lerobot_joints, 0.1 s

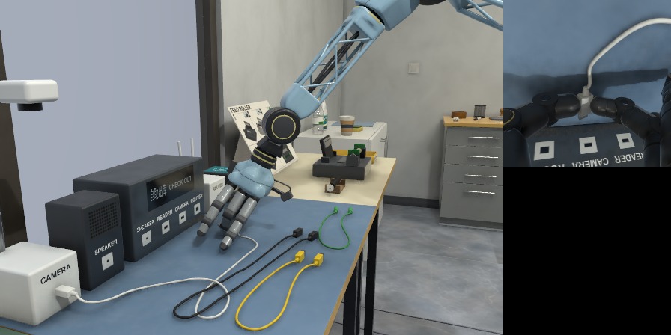R joints 57 58 38 101 -54 13 -68, 769 -304 20, 45 9 -89, 14 97 17, 10, tips 0 -20 158, 30 101 174, 0 13 160, -30 94 177. Torso joints 506. Camera 603 678 382, 11 -97 -21, -99 -11 -1
{"j1.pos": 57.1, "j2.pos": 58.4, "j3.pos": 38.2, "j4.pos": 101.1, "j5.pos": -54.3, "j6.pos": 13.2, "j7.pos": -67.7, "grip.pos": 6, "thumb_x.pos": 0.0, "thumb_y.pos": -19.7, "thumb_z.pos": 158.1, "index_x.pos": 30.3, "index_y.pos": 101.3, "index_z.pos": 174.4, "middle_x.pos": 0.0, "middle_y.pos": 13.3, "middle_z.pos": 159.9, "ring_x.pos": -30.3, "ring_y.pos": 93.6, "ring_z.pos": 176.6, "t1.pos": 505.6}

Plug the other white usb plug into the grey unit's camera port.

{"j1.pos": 56.9, "j2.pos": 58.6, "j3.pos": 37.9, "j4.pos": 101.1, "j5.pos": -54.5, "j6.pos": 12.9, "j7.pos": -67.6, "grip.pos": 0, "thumb_x.pos": 0.0, "thumb_y.pos": -15.2, "thumb_z.pos": 156.2, "index_x.pos": 30.3, "index_y.pos": 107.7, "index_z.pos": 170.0, "middle_x.pos": 0.0, "middle_y.pos": 6.1, "middle_z.pos": 155.6, "ring_x.pos": -30.3, "ring_y.pos": 93.9, "ring_z.pos": 176.7, "t1.pos": 505.6}
